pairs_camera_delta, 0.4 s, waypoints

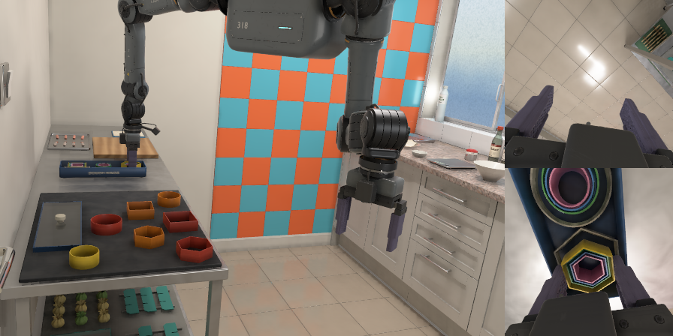R -461 -18 1766, -10 96 26, -32 -28 91, 63. L 218 129 889, -9 96 26, -79 -23 57, 94. Base. Camera 524, 9 -96 -26

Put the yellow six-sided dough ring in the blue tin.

R: position x=+0 y=+2 z=+1 grip=-4 | L: position x=+1 y=+0 z=+0 | base forward=+0 left=+0 turn_left=+0.0
